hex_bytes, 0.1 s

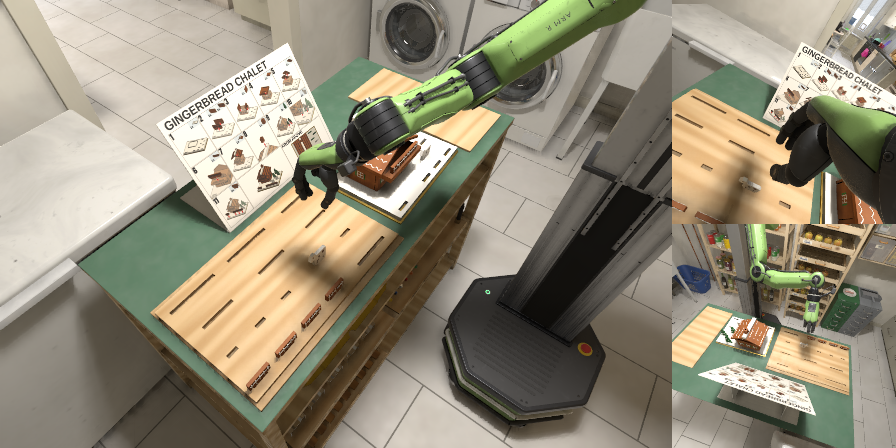R -45 605 547, -10 99 -12, -79 0 61, 29, tips 15 25 124, 24 68 125, 6 69 125, -10 40 66. Base. Camera 836, -1 78 62, 100 1 0

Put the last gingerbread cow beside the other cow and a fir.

7E080088C800800800B21800800800800800800800800800800800800800800800
